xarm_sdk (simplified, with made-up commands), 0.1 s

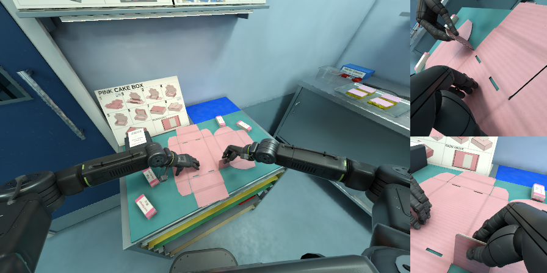R 473 -128 927, -13 51 -85, 97 25 0, 0, tips 13 34 105, 17 45 105, 4 45 106, -11 44 103, -23 41 92. L 459 45 884, 8 -1 -100, -24 97 -3, 81, tips 13 11 103, 17 -90 104, 3 -90 105, -11 -90 102, -24 -88 86. Base. Head -5 46. Camera 129 -7 1451, 69 -6 -72, -9 -100 0
right.set_servo_cartesian([472.6, -127.6, 927.0, 179.7, -31.4, 104.9])
right.set_gripper_position(0)
right.move_thumb(12.6, 34.4, 105.0)
right.move_index(17.3, 45.4, 105.5)
right.move_middle(3.9, 44.6, 105.9)
right.move_ring(-11.2, 43.7, 103.0)
right.move_little(-23.4, 41.0, 91.8)
left.set_servo_cartesian([459.2, 45.3, 884.2, -178.4, 4.5, -166.1])
left.set_gripper_position(850)
left.move_thumb(12.7, 10.9, 103.1)
left.move_index(17.4, -89.5, 104.0)
left.move_middle(3.4, -89.8, 104.9)
left.move_ring(-10.5, -90.1, 102.1)
left.move_little(-23.6, -87.9, 85.7)
base.move(0.0, 0.0, 0.0)
head.move(-5.1, 46.1)

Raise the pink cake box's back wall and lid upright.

right.set_servo_cartesian([470.1, -106.1, 933.1, 180.0, -27.2, 104.8])
right.set_gripper_position(5)
right.move_thumb(14.6, 52.9, 97.4)
right.move_index(16.8, 37.3, 102.4)
right.move_middle(4.1, 38.4, 102.7)
right.move_ring(-10.1, 39.8, 101.4)
right.move_little(-23.3, 41.0, 91.8)
left.set_servo_cartesian([458.4, 46.3, 870.9, -180.7, 3.8, -166.4])
left.set_gripper_position(771)
left.move_thumb(13.9, 7.9, 104.1)
left.move_index(17.3, -89.7, 104.3)
left.move_middle(4.4, -88.1, 107.1)
base.move(0.2, -0.1, 0.0)
head.move(-5.3, 46.0)
